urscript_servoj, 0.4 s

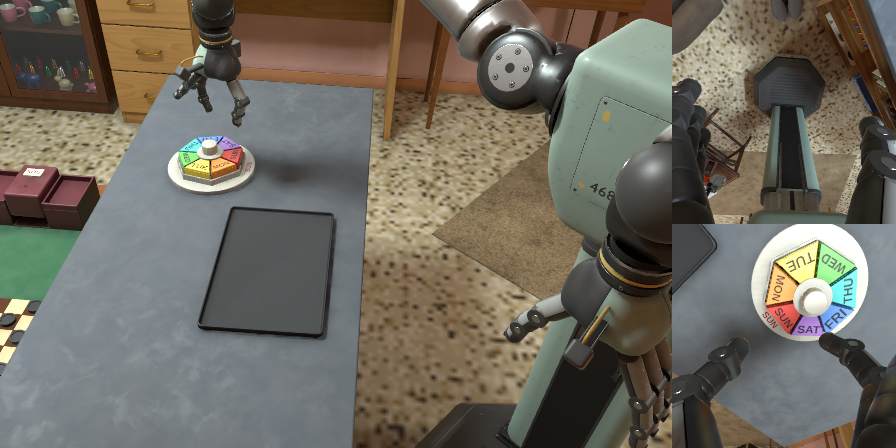R joints 27 115 -53 76 -71 26 145, 232 -774 161, 1 -1 -100, 16 -99 1, 59, tips 0 -39 145, 23 101 131, 0 38 146, -23 102 129. L joints 133 24 -100 117 -79 39 -86, 406 64 315, 0 0 -100, 0 -100 0, 126, tips 0 76 145, 23 -74 147, 0 -74 147, -23 -74 147. Torso joints 753. Base. Camera 852 140 836, -54 -51 -67, -71 70 4
servoj([0.4678, 2.0054, -0.9193, 1.3329, -1.2473, 0.4616, 2.5361]) # right
rq_move(136) # right
set_thumb([0.000, -0.039, 0.145]) # right
set_index([0.023, 0.101, 0.131]) # right
set_middle([0.000, 0.038, 0.146]) # right
set_ring([-0.023, 0.102, 0.129]) # right
servoj([2.3297, 0.4147, -1.7382, 2.0414, -1.3775, 0.6827, -1.5060]) # left
rq_move(0) # left
set_thumb([0.000, 0.076, 0.145]) # left
set_index([0.023, -0.074, 0.147]) # left
set_middle([0.000, -0.074, 0.147]) # left
set_ring([-0.023, -0.074, 0.147]) # left
set_torso([0.753])
set_base([0.000, 0.000, 0.0000])

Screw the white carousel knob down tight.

servoj([0.5481, 2.0786, -0.9511, 1.4676, -1.2637, 0.4537, 2.5968]) # right
rq_move(135) # right
set_thumb([0.000, -0.040, 0.145]) # right
set_index([0.023, 0.103, 0.128]) # right
set_middle([0.000, 0.037, 0.147]) # right
set_ring([-0.023, 0.102, 0.130]) # right
servoj([2.3278, 0.4130, -1.7389, 2.0403, -1.3760, 0.6806, -1.5050]) # left
set_base([0.000, 0.000, -0.0001])
